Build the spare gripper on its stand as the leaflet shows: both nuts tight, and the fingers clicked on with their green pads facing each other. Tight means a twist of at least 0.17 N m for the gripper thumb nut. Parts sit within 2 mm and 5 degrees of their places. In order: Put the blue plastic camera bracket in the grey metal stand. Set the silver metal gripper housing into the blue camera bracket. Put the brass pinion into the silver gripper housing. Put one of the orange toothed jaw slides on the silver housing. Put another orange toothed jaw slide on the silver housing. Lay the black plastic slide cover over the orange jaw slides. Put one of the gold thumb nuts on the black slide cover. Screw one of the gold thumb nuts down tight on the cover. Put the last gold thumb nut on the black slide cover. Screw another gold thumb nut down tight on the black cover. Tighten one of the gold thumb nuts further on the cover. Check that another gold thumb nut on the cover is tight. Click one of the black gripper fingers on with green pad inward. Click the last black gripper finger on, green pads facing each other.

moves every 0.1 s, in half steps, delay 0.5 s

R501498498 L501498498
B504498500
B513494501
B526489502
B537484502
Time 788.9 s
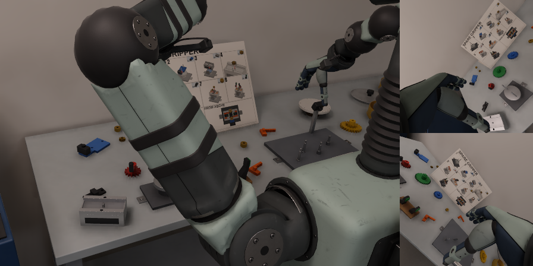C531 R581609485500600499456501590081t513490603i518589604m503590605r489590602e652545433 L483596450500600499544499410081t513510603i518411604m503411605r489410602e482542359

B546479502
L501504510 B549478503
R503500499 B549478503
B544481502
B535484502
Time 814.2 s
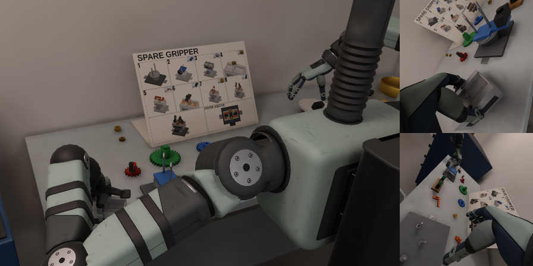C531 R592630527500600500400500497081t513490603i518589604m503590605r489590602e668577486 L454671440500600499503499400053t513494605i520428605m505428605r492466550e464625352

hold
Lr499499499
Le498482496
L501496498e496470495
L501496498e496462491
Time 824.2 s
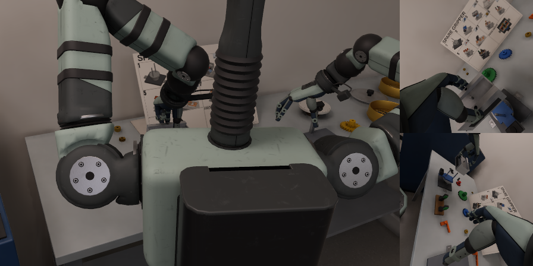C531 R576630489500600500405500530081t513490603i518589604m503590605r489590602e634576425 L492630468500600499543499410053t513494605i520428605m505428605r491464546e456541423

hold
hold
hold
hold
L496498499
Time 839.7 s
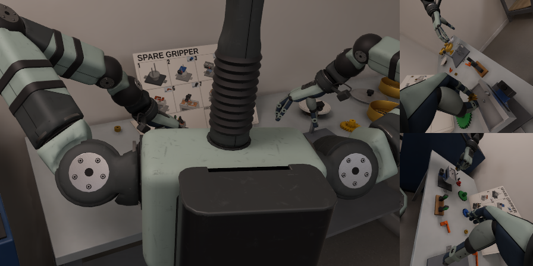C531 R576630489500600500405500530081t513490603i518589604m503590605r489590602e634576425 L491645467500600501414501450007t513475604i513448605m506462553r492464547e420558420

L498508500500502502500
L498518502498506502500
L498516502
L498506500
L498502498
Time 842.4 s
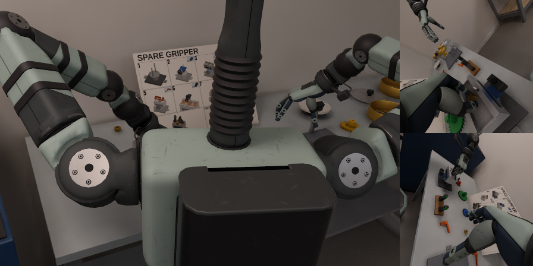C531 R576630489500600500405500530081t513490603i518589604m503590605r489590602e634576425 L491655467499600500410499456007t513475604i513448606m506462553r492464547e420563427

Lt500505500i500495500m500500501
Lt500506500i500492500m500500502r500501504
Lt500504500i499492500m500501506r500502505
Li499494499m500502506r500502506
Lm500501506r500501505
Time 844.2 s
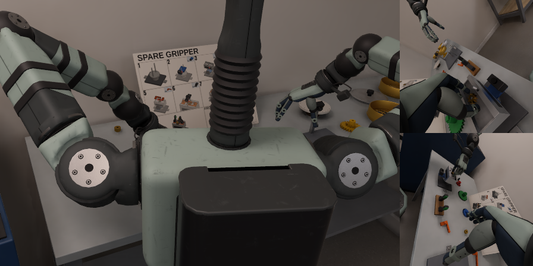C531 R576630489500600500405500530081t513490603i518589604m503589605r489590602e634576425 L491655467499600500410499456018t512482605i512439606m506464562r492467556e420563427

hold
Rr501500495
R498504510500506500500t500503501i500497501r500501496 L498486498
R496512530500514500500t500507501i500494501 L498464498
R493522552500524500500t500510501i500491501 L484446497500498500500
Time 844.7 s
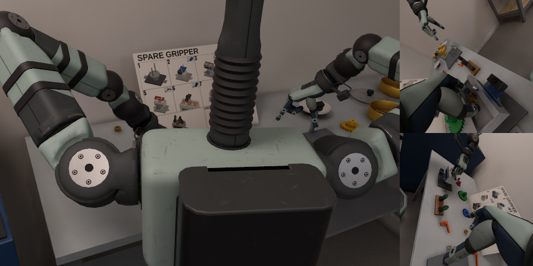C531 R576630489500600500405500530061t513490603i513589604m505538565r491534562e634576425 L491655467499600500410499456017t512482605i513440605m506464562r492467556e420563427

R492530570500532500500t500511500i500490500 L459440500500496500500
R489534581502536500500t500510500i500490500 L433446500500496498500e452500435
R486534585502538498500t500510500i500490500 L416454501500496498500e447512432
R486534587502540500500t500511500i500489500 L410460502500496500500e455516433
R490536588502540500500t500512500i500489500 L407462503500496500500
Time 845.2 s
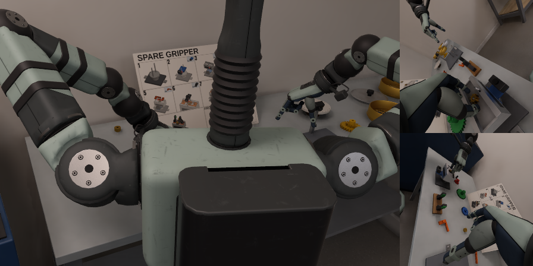C531 R575631492500600500406500534056t513492604i513586605m505537563r492534556e633576427 L491652467499600500410499456017t512482605i513440605m506464562r492467556e420561425

R492538586502540500500t500510500i500489500 L409464504500494500500
R490536586502540500500t500509500i500490500 L409464504
R490536586502540500500t500507500i500496500 L408464501498496500500
R490536588502540500500t500503500i499496500 L407464503500496500500e476526466
R490536586502540500500t500499500i499500500 L414470502500494502500e475536481
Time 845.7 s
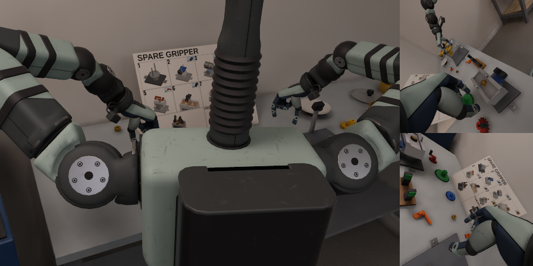C531 R573641516500600499425500566029t513511605i513567605m505537563r491534555e622575443 L471637468500600500412500453017t512482605i513440605m506464562r492467556e407562404

R491538584502540500500t500506498i500492498m500500499r500500499 L422480502500494502500e480536490
R491542572502538500500t500501500i500499500m499500500r500499500 L443498500e486532499
R495544554500534498500t500504499i501496499 L471518500500498500500e488530508
R499546535500526498500t501510498i502491498m500500498r500500498 L492524498e492522509
R499544514502518500500t500499501i500502501m501500500r500501500 L500514498500498502500e496508507
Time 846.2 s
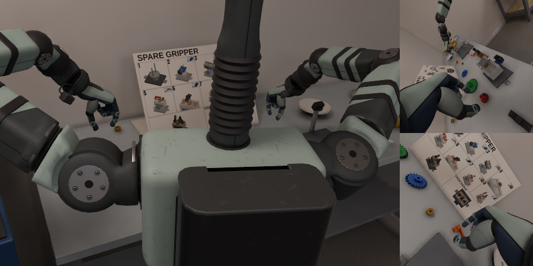C531 R571651539500600499453501588013t513521605i513557605m505537563r491534555e606580458 L447628469501600501414501449017t512482605i513440605m506464562r492467556e400569392

R502534500502510500500m500500501r500500501 L503502496
R503514496502504500500m500500501
R503504496
hold
hold
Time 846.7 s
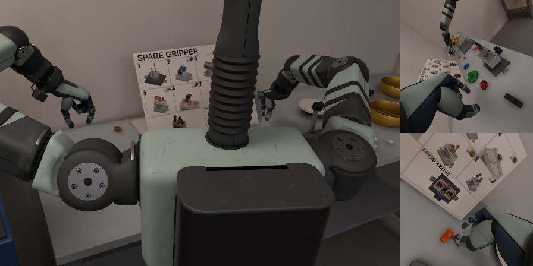C531 R569662554501600499479501598005t513526603i514551604m505537562r491533555e593589467 L436630470501600500416501446017t512482605i513440605m506464562r492467556e397576392

hold
hold
L505498497
hold
L504498499
hold
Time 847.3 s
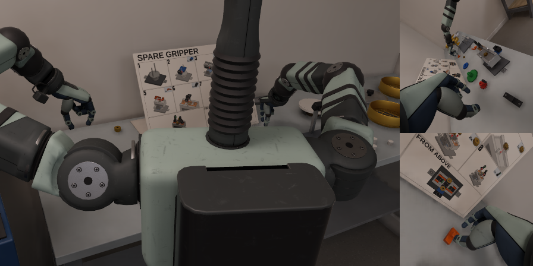C531 R569666555500600500483500599011t513523605i513555606m505537562r491533556e592592468 L436630470500600500416500446017t512482605i513440605m506464562r492467556e397576392

hold
R503508496
R505518497
R505526497
R503528496
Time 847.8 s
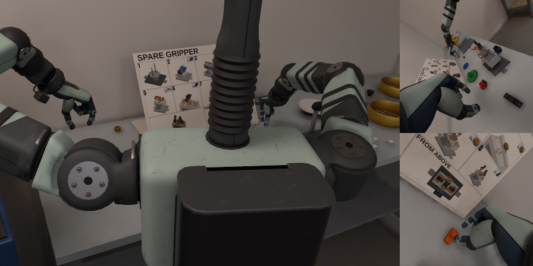C531 R569666554500600500483500599011t513523605i513555606m505537562r491533556e592592467 L437630470500600500416500446017t512482605i513440605m506464562r492467556e397576392

R501526496
R500516498
R500508498
R502502498
hold
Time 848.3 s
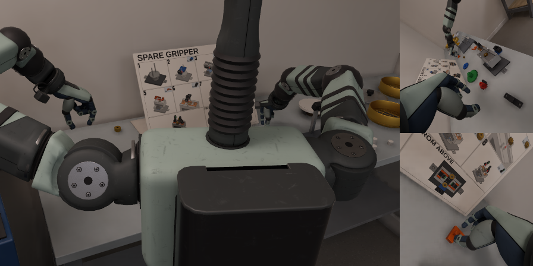C531 R570671554500600500483500599011t513523605i513555606m505537562r491533556e592595468 L437630470500600500416500446017t512482605i513440605m506464562r492467556e397576392

Rt500501499
Ri499500499
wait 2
R503500496
Rt500503500i500498500
Rt500507499i501493499m500500498r500501498
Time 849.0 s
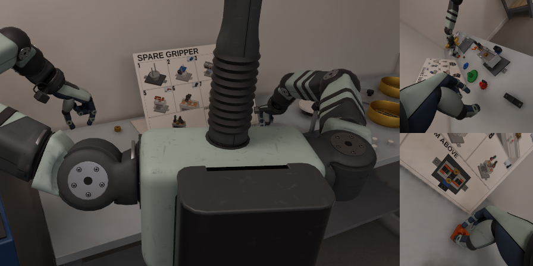C531 R570674554500600500483500599011t513523605i513556606m505537562r491533556e591596468 L437630470500600500416500446017t512482605i513440605m506464562r492467556e397576392

Rm500500497r500500497
Rt500508498
Rt501509498i502492498m500500497r500500498
Rt501510497i502491497r500500498
Rm500500497r500500498
Rt501509498i501492498r500500498
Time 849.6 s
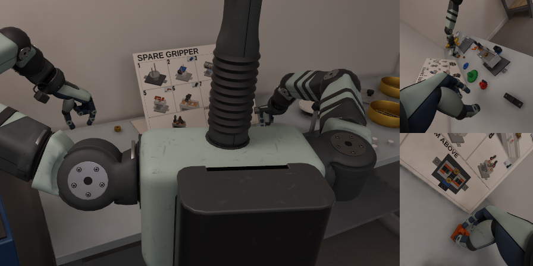C531 R570674554500600500483500599011t513523605i512556605m505537561r491534555e592596468 L437630470500600500416500446017t512482605i513440605m506464562r492467556e397576392

R501502496t501507499i500494499m500500497r500500498
Rt500502500i500498500r500501498
Rt500504499i500496499m500500498r500501498
R500486498i500495499m500501498
R500462498t500504499r500501498
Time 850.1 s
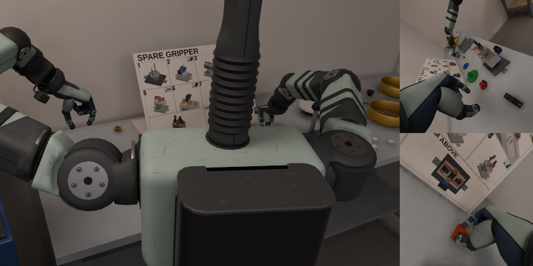C531 R570674554500600500483500599001t513529603i514550603m505537557r491534551e592596468 L437630470500600500416500446017t512482605i513440605m506464562r492467556e397576392

R489442485502498500500t501505499i501494499
R467442460502496500500r500501499e526456483
R447450440502496500500t501506498i501494498e529458479
R437464428502494500500t500507498i501493498
R430472422502494502500
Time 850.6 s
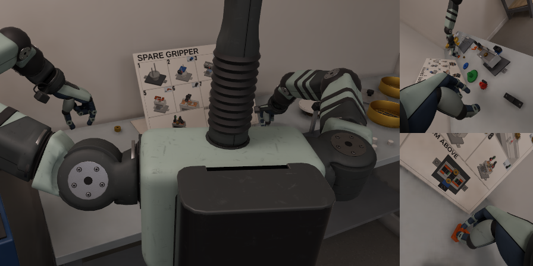C531 R570671554500600500483500599001t513530603i513549604m506538553r491535548e592594468 L437630470500600500416500446017t512482605i513440605m506464562r492467556e397576392

R430476422502496502500
R429478422500496502500
R429478422500494500500
R430476422502494500500
R430476422502494502500
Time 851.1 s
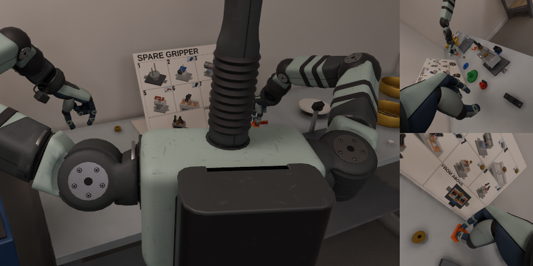C531 R556659539499600502479498598000t513531603i514549605m506538553r491536547e599583463 L437630470500600500416500446017t512482605i513440605m506464562r492467556e397576392

R429478420502494502500e471478502
R429478422500496502500e462480504
R429476422500496502500
R429476422502494502500
R429478420502494500500
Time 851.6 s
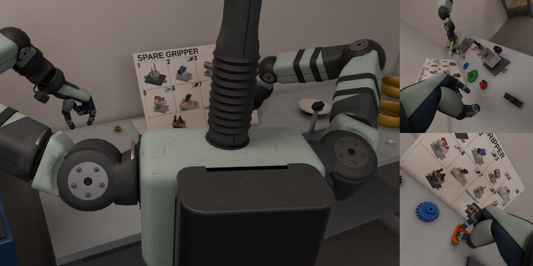C531 R537654519498600504474496597000t513531603i514549605m506538553r491536547e596574461 L437630470500600500416500446017t512482605i513440605m506464562r492467556e397576392

R429478420502494500500
R430478422502494502500
R430478422
R432478423500496502500e422476484
R429476420500494500500e419478477
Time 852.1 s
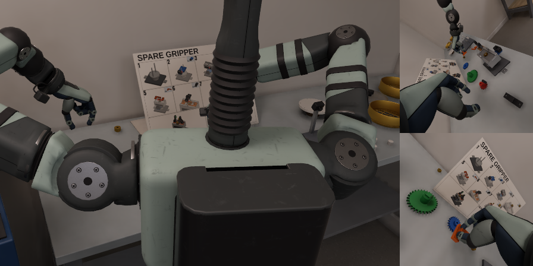C531 R520648501497600505471495595000t513531603i514549605m506538553r491536547e587569461 L437630470500600500416500446017t512482605i513440605m506464562r492467556e397576392

R431476420502494500500e418478471
R433478421502494502500
R436486425502494502500
R444500435
R461516453502496500500
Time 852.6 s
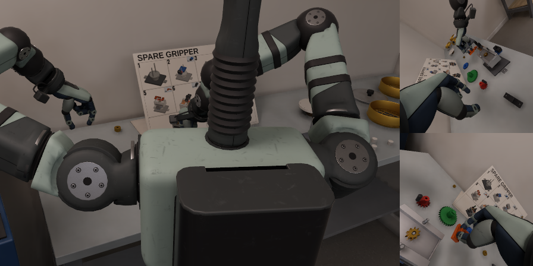C531 R500643480495600505466493594000t513531603i514549605m506538553r491536547e567560458 L437630470500600500416500446017t512482605i513440605m506464562r492467556e397576392

R482530478
R499530496500498502500
hold
R504502499
hold
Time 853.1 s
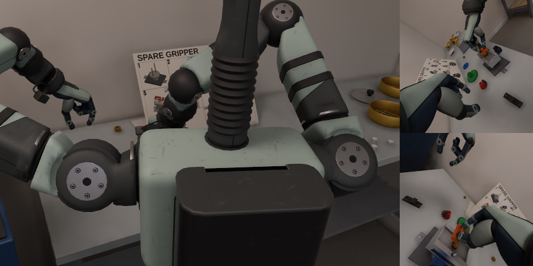C531 R483641461495600507462491592000t513531603i514549605m506538553r491536547e544556448 L437630470500600500416500446017t512482605i513440605m506464562r492467556e397576392

L501498496
hold
R502500498502500500500
R506506501506500501500
R507510504510500502500
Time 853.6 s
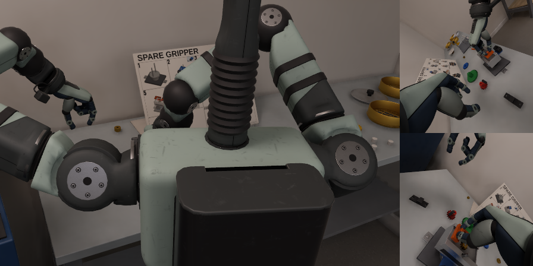C531 R482645461494600507461491592000t513531603i514549605m506538553r491536547e542558448 L437630470500600500416500446017t512482605i513440605m506464562r492467556e397576393

R507512504509500504500
R508510502509500504500
hold
R504500499i501492497
hold
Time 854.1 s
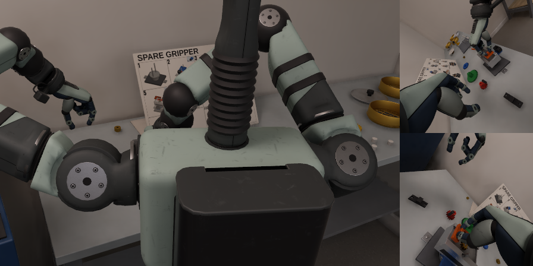C531 R482646461493599510461489591000t513531603i514549605m506538553r491536547e541558448 L437630470500600500416500446017t512482605i513440605m506464562r492467556e397576392

hold
R502498500498502498500
R502498502498504498500
R502500500
R502504498500502500500
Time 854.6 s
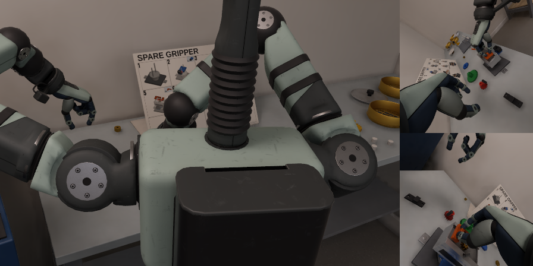C531 R483647462491599515462483591000t513530604i513549605m506538553r491536547e538559447 L437630470500600500416500446017t512482605i513440605m506464562r492467556e397576392

R502504498
R502504498
R502504498
R503504496
hold
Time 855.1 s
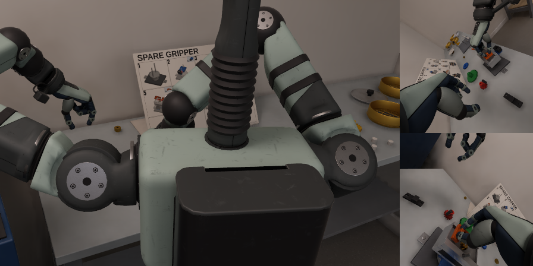C531 R483648462493599514463484592000t513530604i513548604m506538553r491536547e538559447 L437630470500600500416500446017t512482605i513440605m506464562r492467556e397576392

R503500495498500500500
R503500496495500497500
R502502500491500496500
R502502502487500495500
R501502504487500495500
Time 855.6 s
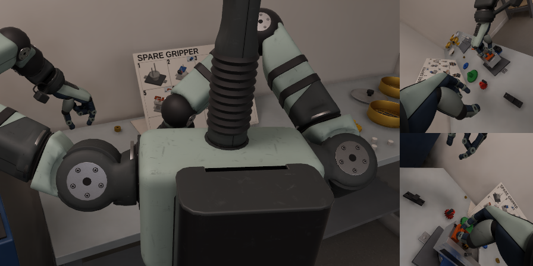C531 R483649462493599514463484592000t513530604i513548604m506538553r491536547e537560447 L437630470500600500416500446017t512482605i513440605m506464562r492467556e397576392

R500500502493500496500
Re502508509
hold
hold
R502504498498500500500
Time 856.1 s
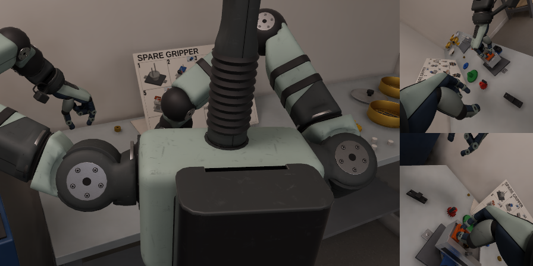C531 R483650463497600505463494593000t512530604i513548604m506538553r491536547e540561450 L437630470500600500416500446017t512482605i513440605m506464562r492467556e397576392

R502506498496500497500
R502508498
R502506498498500500500
R502504498
hold
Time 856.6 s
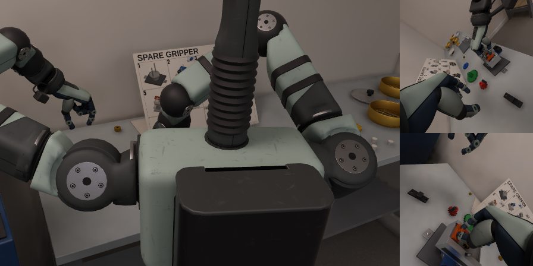C531 R483650463497600504463495593000t512530604i513548604m506538553r491536547e541561451 L437630470500600500416500446017t512482605i513440605m506464562r492467556e397576392

hold
Rt501503499i501496499
Rt499500500i500499500
Rt500499500i500501500
hold
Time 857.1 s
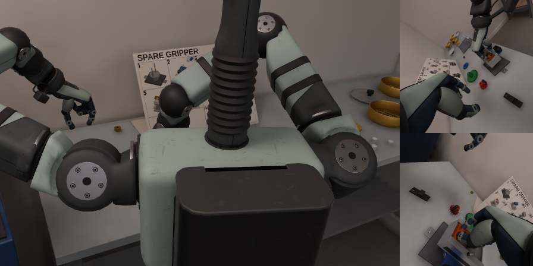C531 R483652463499600502463498593001t512530604i514549605m506538553r491536547e540563452 L437630470500600500416500446017t512482605i513440605m506464562r492467556e397576392

Rt500499500i500501500
Rt500498500i500501500
Rt500496500i499503500
hold
Rt500496501i500501500
hold
Rt500496501
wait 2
R502474498500504500500
R506450501500510500500
R526452520500520500500i500501500m500500502r500499503
R550474543500532500500i499502500m500499505r500498505e525472489
R569496561500538500500i499503500m500499504r500498505e529484500
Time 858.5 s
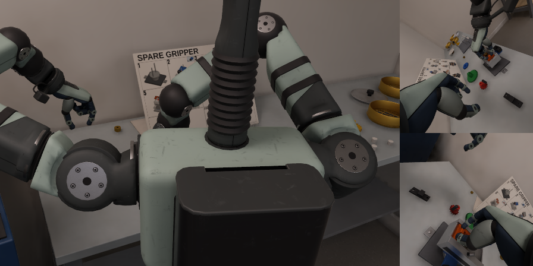C531 R483652463499600502463498593006t512526604i513552605m506538553r491536547e540563452 L437630470500600500416500446017t512482605i513440605m506464562r492467556e397576392

R577510571500538500500m500499506r500499505e534500515
R582518574500538500500
R583518573500538500500m500500504e531506517
R586518567500538500500r500500501e529502510
R588518559500538500500r500500501e530506514
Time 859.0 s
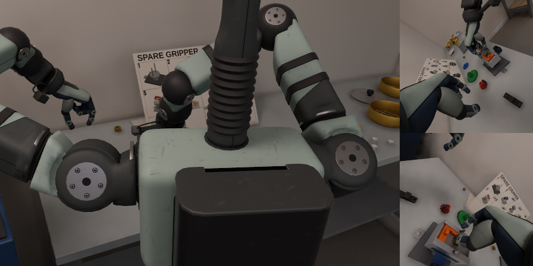C531 R490643469499600502480498598009t512523604i513553605m506537556r492534551e546556449 L437630470500600500416500446017t512482605i513440605m506464562r492467556e397576392

R594520548500540500500
R599520535500540500500
R606522522500538500500
R608522510498538500500e534498503
R609524504498538500500e532498503
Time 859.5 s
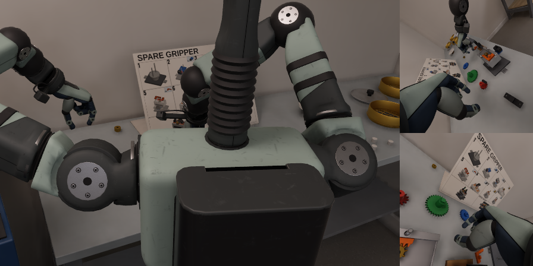C531 R511648488499600501515499599010t512523604i513555605m506537562r492534555e556558454 L437630470500600500416500446017t512482605i513440605m506464562r492467556e397576392

R604524503500538500500e537508510
R585532503500534500500
R565540503500530498500
R535544501500522498500
R513542499500512500500
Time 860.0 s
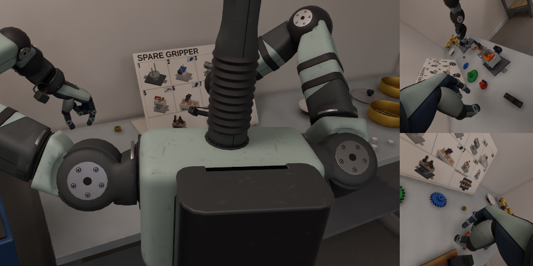C531 R535654495500600500546500589010t512523604i513555605m506537562r491534555e564559456 L437630470500600500416500446017t512482605i513440605m506464562r492467556e397576392

R501524496500504500500
R501508496
hold
hold
R505508497500504500500
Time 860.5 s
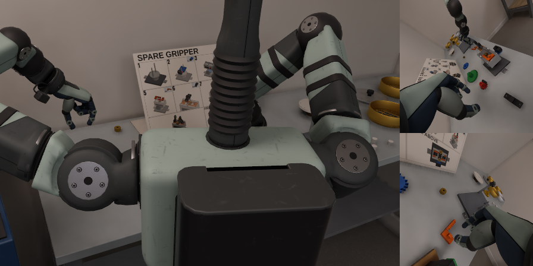C531 R555664496500600500570500571010t512523604i513555605m506537562r491534555e569565461 L437630470500600500416500446017t512482605i513440605m506464562r492467556e397576392

R507518495502506500500
R505526497
R502528498
R502524498500500500500
R502518498
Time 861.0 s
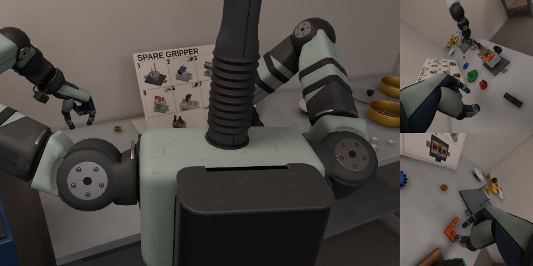C531 R555667496500600500571500571010t512523604i513555605m506537562r491534555e568566462 L437630470500600500416500446017t512482605i513440605m506464562r492467556e397576392

R502510498
hold
hold
hold
Rt500503500i500499500
